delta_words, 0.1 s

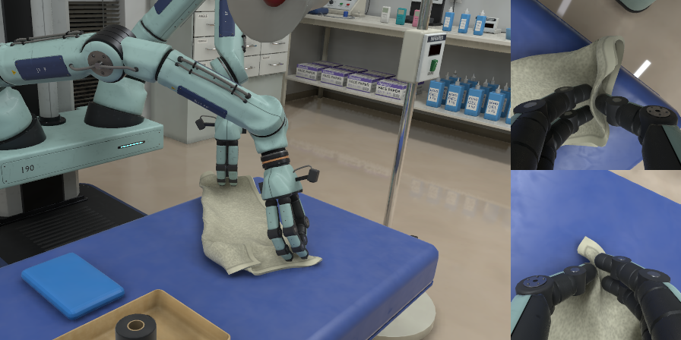R 124 542 965, 30 88 -37, -48 -20 -86, 1, tips 0 -11 177, 15 7 179, -15 18 178. L -37 521 1287, 4 100 -4, 3 3 100, 0, tips 0 10 175, 15 -13 178, -15 -13 178. Camera 569, 2 36 93, 100 -7 0

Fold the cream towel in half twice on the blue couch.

R left 1 down 6 tipaway 0 close 1t500528484i500475487m500477491 L right 0 tipaway 0 close 1t500475486i500522490m500521490
